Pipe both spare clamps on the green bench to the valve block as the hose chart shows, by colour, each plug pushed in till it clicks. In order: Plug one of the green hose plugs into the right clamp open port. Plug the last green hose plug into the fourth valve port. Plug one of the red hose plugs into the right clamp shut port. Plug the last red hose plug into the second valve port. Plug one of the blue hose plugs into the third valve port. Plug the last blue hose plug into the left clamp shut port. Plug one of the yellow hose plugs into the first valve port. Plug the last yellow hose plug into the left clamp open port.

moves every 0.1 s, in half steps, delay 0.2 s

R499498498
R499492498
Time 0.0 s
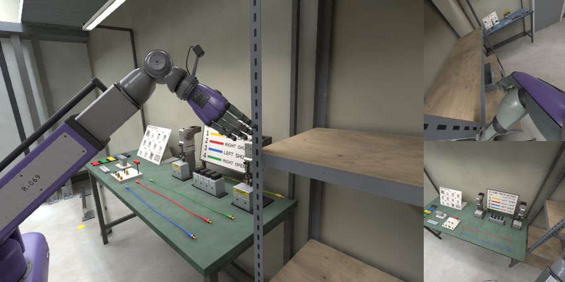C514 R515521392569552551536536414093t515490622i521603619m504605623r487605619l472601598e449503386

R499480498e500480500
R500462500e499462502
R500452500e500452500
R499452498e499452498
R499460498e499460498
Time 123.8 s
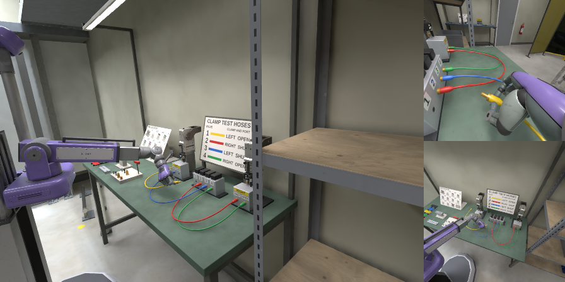C514 R440634544553585503504501400000t518536603i519560604m507532570r492529563l483531556e387588560

R521494500500462508500t502521486i505479484
R521494500499462511500
R521494502500464513500
R521496500500464513500
R521502500498466513500
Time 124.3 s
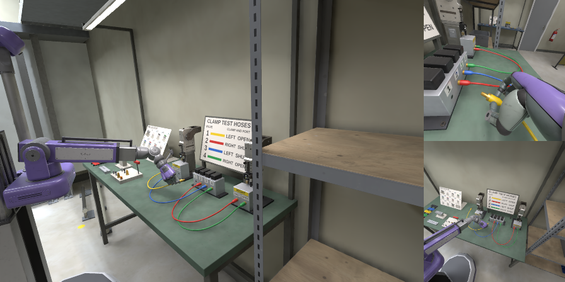C514 R446632545543588520539501408000t519536603i519559604m507533570r493529563l483531556e388585550

R523508501497470511500
R530520501495474512500t502520487i505480485
R534530500495478510500t501516490i504484489
R533528505496484507500t501518488i504482487
R528518508497490505500t502520487i505480485
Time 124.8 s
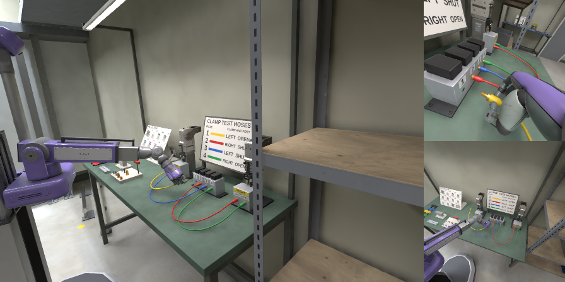C514 R452636546527593526561505421000t519536603i519560604m507533570r493529563l483531556e396585545

R517508507499494502500
Rt502516490i504484489m500500499r499500499l501500500
Rt501511493i503488492m500499499r499499498l500500499
Rt500509495i502489494
Rr500500499l501500500
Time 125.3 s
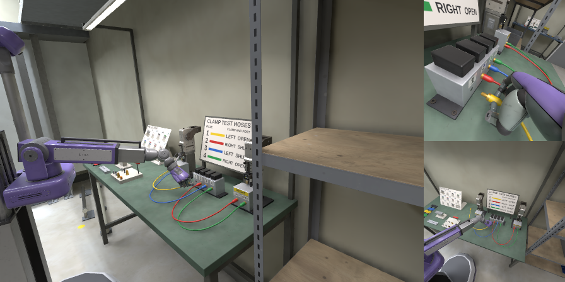C514 R457639548522594526567505426000t519536603i519560604m507532569r492529563l483531556e401587546

Rm500501501l501500501
hold
R496498501
hold
hold
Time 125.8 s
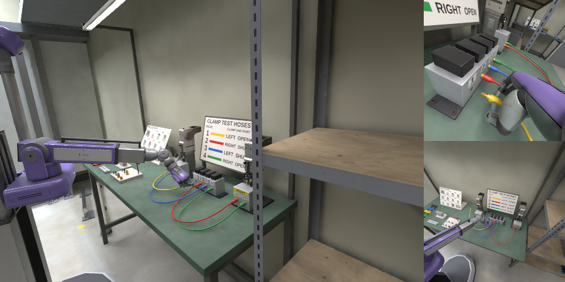C514 R456639548522594526567505426000t518535604i518560605m507532570r492529563l483531556e400587546

hold
R509500508
R517500516
R520500519
R517498514
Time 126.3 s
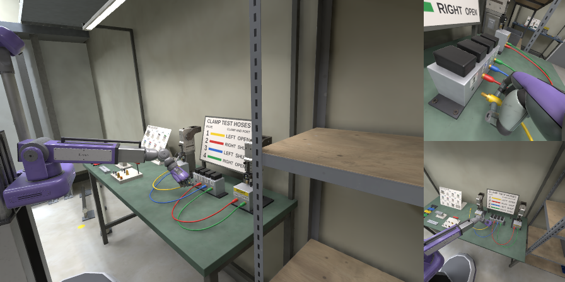C514 R457639549522594526567505426000t518535604i518560605m507533570r492529563l483531556e401587547

R512498511
R509498508
R506498505
R505498503
Rt502511493i503486491r499500500l501500501
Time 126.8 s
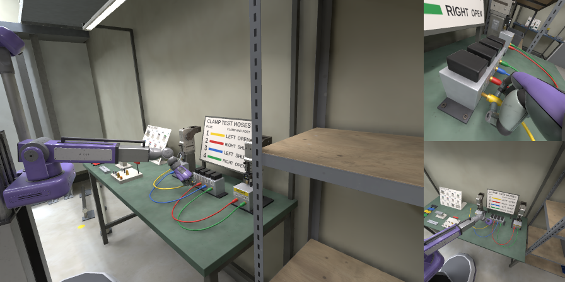C514 R461639552522594526567505426000t517535603i518560605m507533570r492529563l483531556e405587550

R503498503t503514492i504484489
Rt503516491i504482488
Rt503518489i504481486
Rt504520487i505479484
R498500499t504521486i505479483
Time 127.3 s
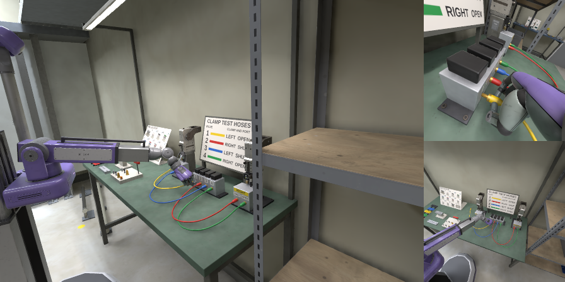C514 R461639552522594526567505426000t517536603i519560604m507533570r492528563l483531556e405587550

R489500491
R480500483
R476498478t502518489i504482487
R480498483t502513493i503486491m500499499r500500498l500500499
R489498491t501509495i502489494
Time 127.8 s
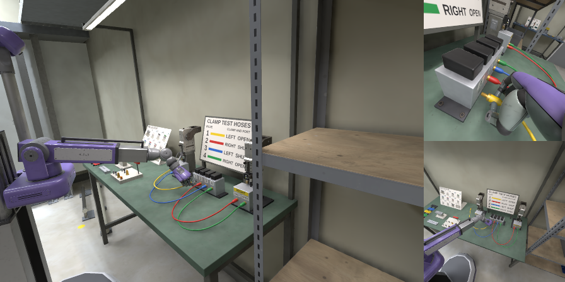C514 R458639550522594526567505426000t518536603i519560604m507533570r492528563l483531556e402587548

Rr500500499l501500500
Rl501500501
R499498498500502500500
hold
hold
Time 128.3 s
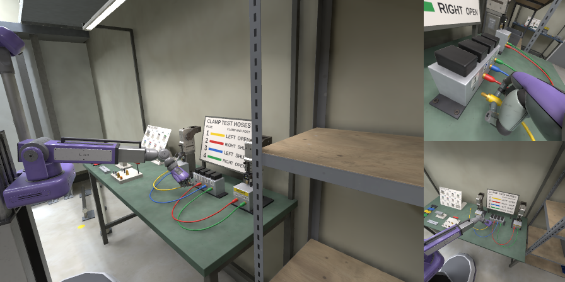C514 R457639549522594526566505425000t519535604i519560605m507532569r492528563l483531556e401587547

hold
R506498506
R512498513
R515496514
R514496510
R511498509
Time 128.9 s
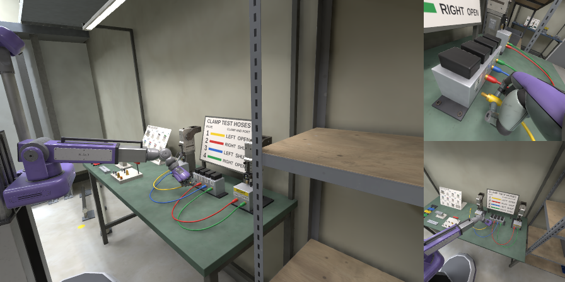C514 R459639551522594526566505425000t519535604i519560605m507532569r492528563l483531556e403587549

R508498506
R506498505
R505498503500498500500
hold
hold
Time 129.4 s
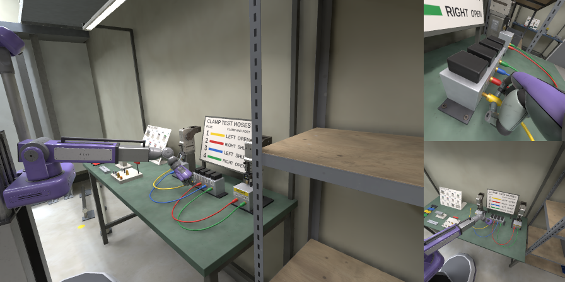C514 R461639553522594526566505425000t519535604i519560605m507532569r492528563l483531556e405587551

R500498500t501511494i503486491m500501501l501500501
Rt500509495i502488492
Rt501510495i503487492
R502498501500504500500t501514492i504484489
R504498505502510499500t501516490i504483487
R507500508501514498500t502518489i505481485
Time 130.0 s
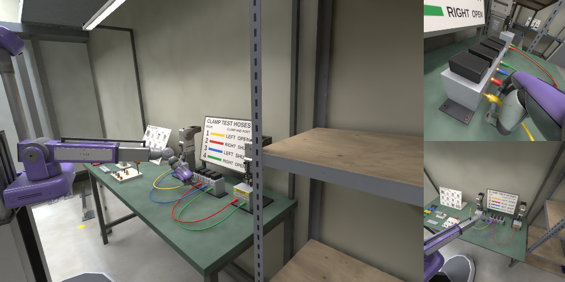C514 R461639553522594526566505425000t518535604i518560604m507533570r492528563l483531556e406587551

R509500510501516498500t503520487i505479483
R510500512501516498500t503521486
R508500512501516498500
R510500514501516498500
R511500515501516498500
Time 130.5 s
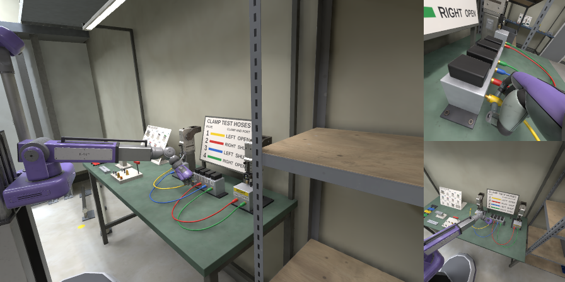C514 R463639554527593524556505418000t516536603i519559604m507533570r492528563l483531556e407588555

R514502517501512498500
R514502517
R514502517
R513502515
hold
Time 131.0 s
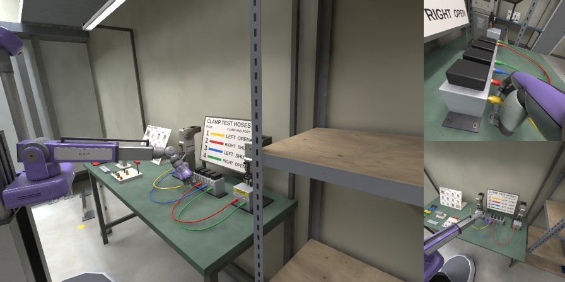C514 R463639555531592523548505412000t513537603i519560604m507533570r492528563l483531556e409588558

hold
hold
R504500505496486507500
R499500498491476511500
R499500498493480511500
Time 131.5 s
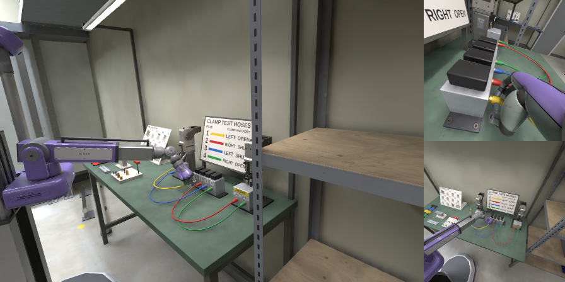C514 R464639555531592523548506413000t513537603i519560604m507533570r492528563l483531556e409588557

R501500502495492506500
R504500505498504501500
R505500511499510498500
R509500514502514499500
R511500515500514500500
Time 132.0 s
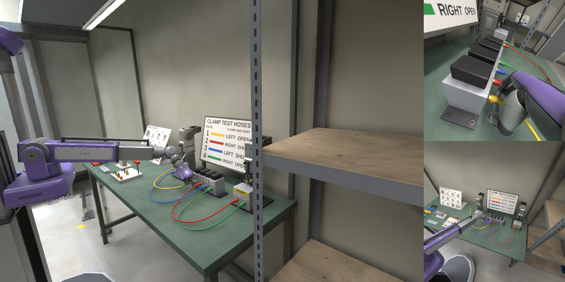C514 R463639554525594522555505417000t515537603i519560604m507533570r492528563l483531556e409587557

R511500515500508500500
R513502515
R513502515
hold
hold
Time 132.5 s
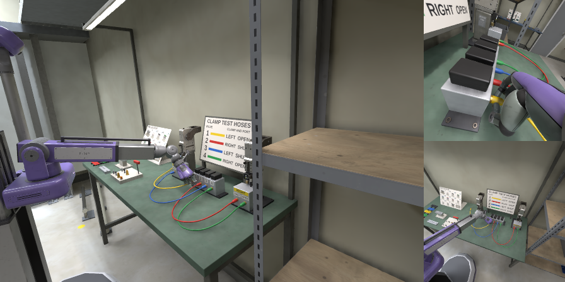C514 R464639555527594521548506412000t513537603i519560604m507533570r492528563l483531556e411587559

hold
R504500505498500501500t504511494i502488493
R501500502t500500499i500501500l501500500
R500500500t500499500l501500500
R499500498l500500501
R499498498t500498500i500499500l500500501
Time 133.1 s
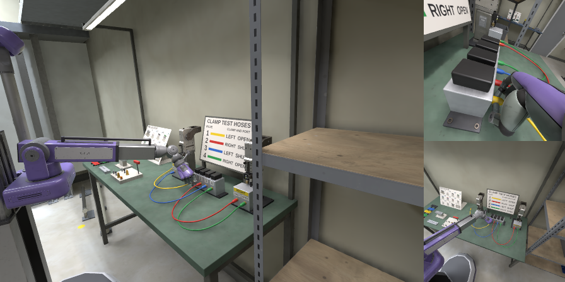C514 R464639556527594520548505412000t513537603i518562604m507533570r492528563l483531556e411587559

R499496498i500500499l500500501
R498486499t500495501i499503500l501500500
R494476495t501497500i500502500
R486462490t502494501i500505501m500500504r500500503l500500502
R479454486t503495500i500504501m499502509r499502506l500500509
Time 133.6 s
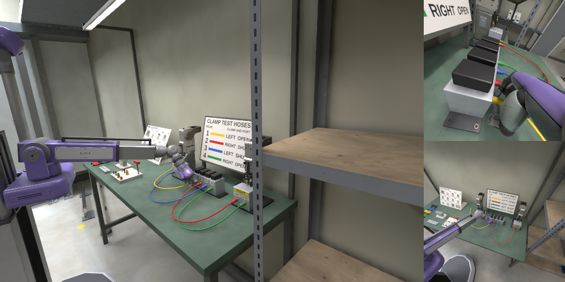C514 R464638555527594520548505412000t512534603i518564604m507533570r492528563l482531556e411587559

R462440491502498493500i499503501r499501507l500500507
R445436504506494486500t502498500m499502509l500501510
R430446530510490478500t502499500m500502508r500500506
R426464552515488473500m500501506r500500505
R425478569514488471500m500501505r500501503l500502504
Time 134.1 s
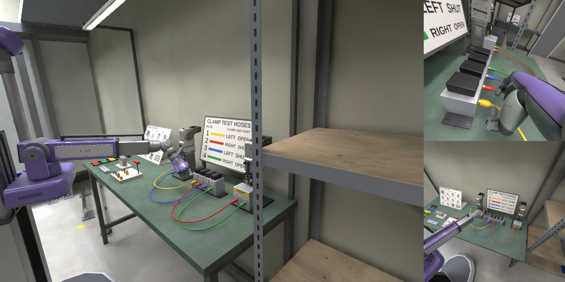C514 R456625555532592523550504414010t516527604i517569605m506534580r492529571l482531564e396576557

R427484575513488473500m500501503r500501503l500501502
R430488578511486480500l500501502
R430492580510486484500r500501502
R432494579507486489500l501500502
R433496583504486493500
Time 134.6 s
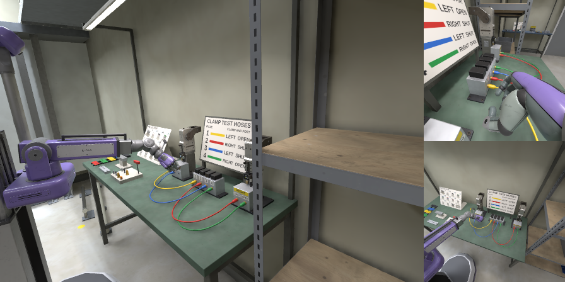C514 R438619573548580536560501420011t517527604i517569606m506536586r492531577l481532569e371578564

R436498585503486497500
R438500586502484499500
R445504588499484502500
R453508592497484505500
R465514597494484506500
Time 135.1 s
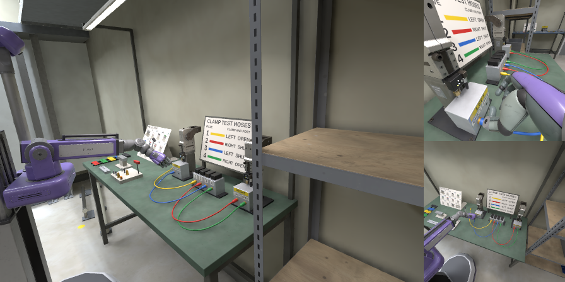C514 R421619595547577544569499428011t517527604i517569606m506536586r492531578l482532571e357579577

R474520598492484509500
R486528598490484509500
R495532600487484512500
R503536599485484513500
R511536597483484514500
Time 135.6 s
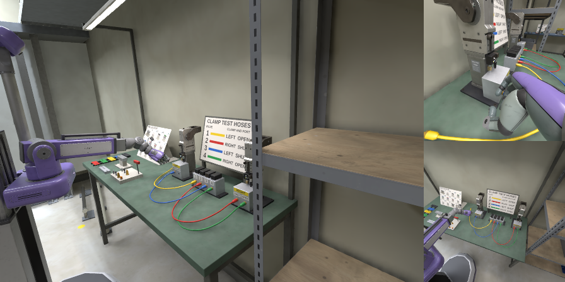C514 R414624620536582544578499438011t517527604i517569606m506536586r492531578l482532571e357582597

R517538591483484514500
R520536584485486511500
R517528562488490510500
R511520543492494507500
R506508519497496503500
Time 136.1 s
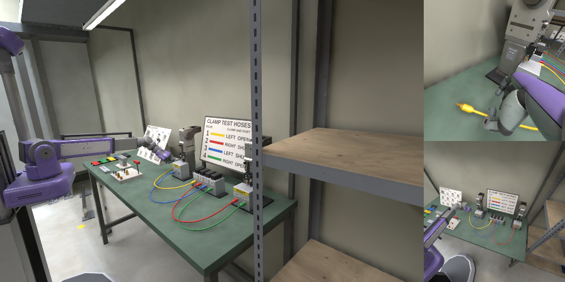C514 R417634644522591534585499448011t517527604i517569606m506536586r492531578l482532571e366586620

hold
hold
hold
hold
hold
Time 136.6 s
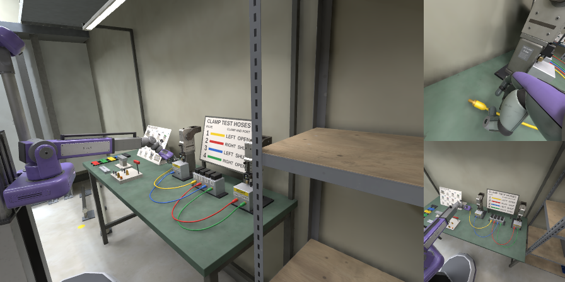C514 R418637648519593533587500450011t517527604i517569606m506536586r492531578l482532571e368587622

R499496498
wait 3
R504508507
R509518516
R514530525
R515536527
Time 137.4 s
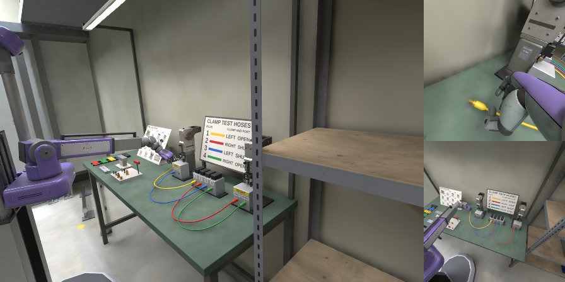C514 R418638649519593533587500450011t517527604i517569606m506536586r492531578l482532571e369589624

R512536519
R507532510
R503526503
R500522500
R499514498
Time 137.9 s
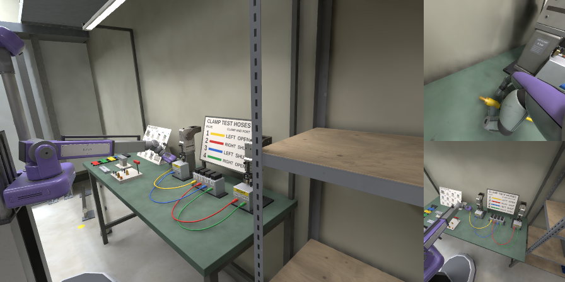C514 R421646654519593533587500450011t517527604i517569606m506536586r492531578l482532571e371596629

hold
hold
Rt500503500i500498500
Rt500505500i500496500
hold
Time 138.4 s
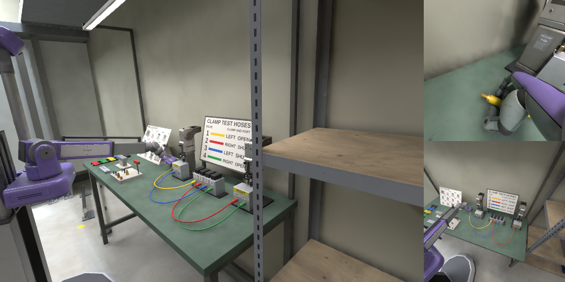C514 R422648654519593532587499450010t517527604i518568604m506536586r492531578l482532571e371598629

Ri500496501
R499504498t500502501i501496501
Ri501496500
Rt500502501i501496500
Rt499503500i499500500
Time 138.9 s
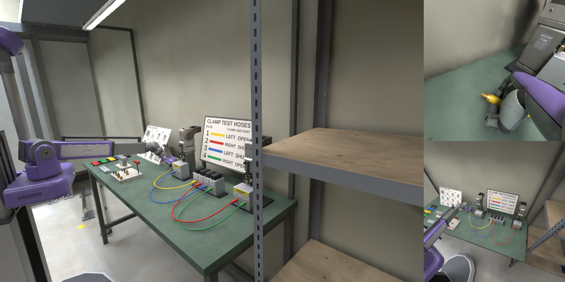C514 R421648654519593533587500450002t518532603i519562604m506536586r492531578l482532571e371598629

Rt500506497i501493496m500500499r500499498l500500499
Rt501515492i503485490m500498496r500499496l501499497
Rt502521487i505479484m500498496l502499496
Rt502520489i504481486m500498496r500499496l502499496
Rt502522487i505480485m500498496r500499496l502500496
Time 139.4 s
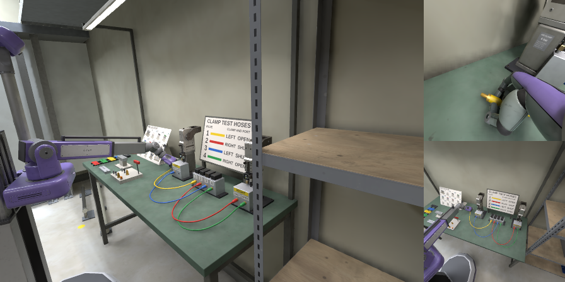C514 R421649654519593533587500450000t518534602i519559603m507535584r492531576l482531569e371598629

Rm500499496r500499496l501499496
Rm500499496r500499496l501499496
Rm500499496r500499496l501499496
Rm500499496r500499496
R501500498m500499496r500499496l501500498
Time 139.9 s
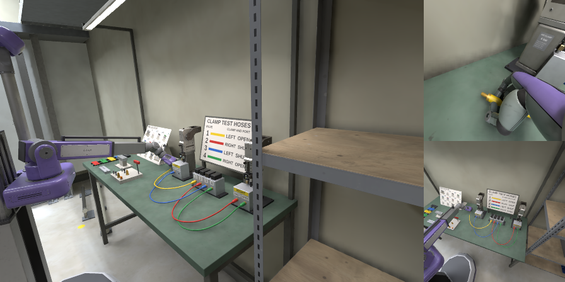C514 R421649654519593533587500450000t519535603i519559603m507533579r492529572l483530563e371598629

R498484492m500499496r500499496l500501498
R493466483
R484450469502502499500t502519486i505481486m500500497r500500496l500501499
R477446453503504497500t501515489i503484490m500500497r500500496l500501498
R466450431505506496500t500511493i502488494m500500496l500500498
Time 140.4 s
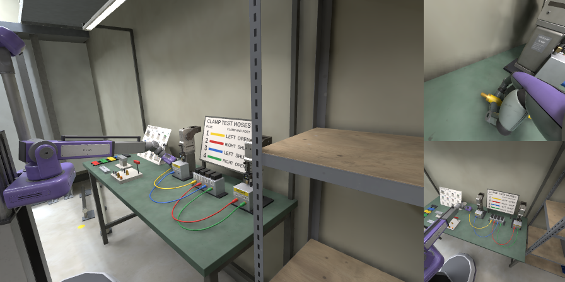C514 R420645652519593533587500450000t518535604i519559603m507532573r492528567l483530558e370593626

R456458411507510496500t500510493i502489494l500500498
R452466400509512495500t501513491i502486491m500500499r499501498
R455470395511512495500t502515490i503483489l501501501
R467476391510514499500t502517488i504482487m500501501
R477478386509514503500t502519486i505480485
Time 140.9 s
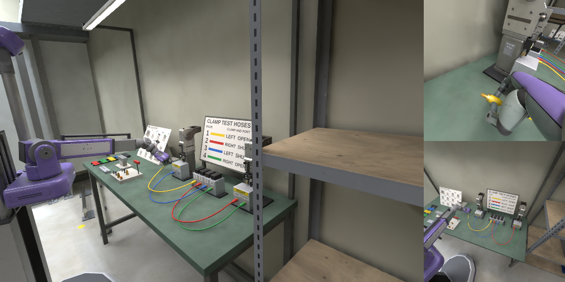C514 R411634633525590537583500444000t518536604i519560604m507532569r492528563l483531555e357585605

R496484384509514508500t502521484i505479483
R512488383510514512500i505479484l500500501
R528492387509512516500
R539496388508512520500
R546504396506512521500
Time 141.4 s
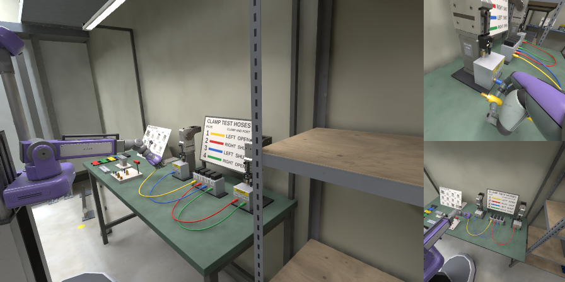C514 R409630605525587542575510435000t518536604i519559604m507533570r492529564l483531556e357580579

R551512407505512522500t502519486i504481486
R553530434500508521500t502521484i505479484
R551544463497506518500
R543540489495504512500
R532526503496502507500
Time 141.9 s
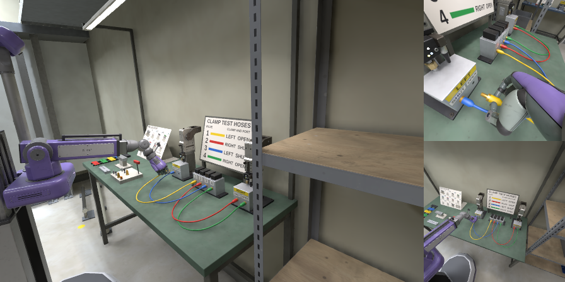C514 R420634583512589544566526430000t518536604i519560604m507533570r492529564l482531556e374581565

R516510505
Rt502517487i504482488l501500500
R499498498t501513491i503486492m500499499r500500498l501500499
Rt501509493i502490494
Ri502489494m500500499l501500500
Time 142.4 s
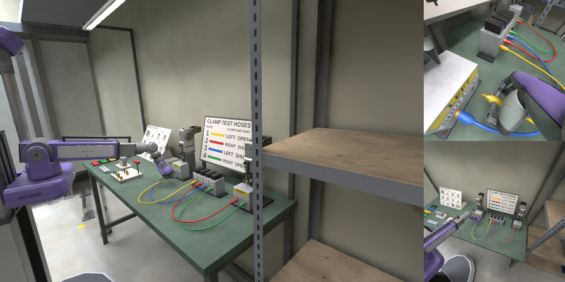C514 R426639583508590542564528428000t518536604i519560604m507533570r492529564l483531556e380583567

R504498501r500500499l501500501
R513498509
R519498513
R519498513
R514498510
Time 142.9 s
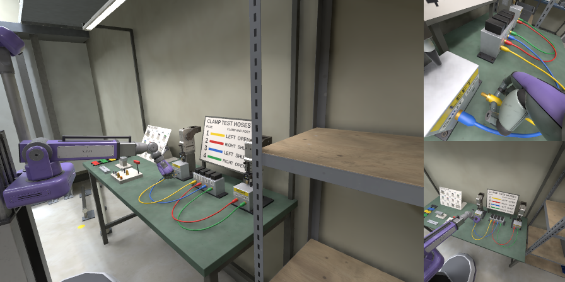C514 R428639584508590542564528428000t519536603i518560605m507532569r492529563l483531555e382583569

R511498507
R506498506
R506498505500502500500
hold
R502498499500502500500
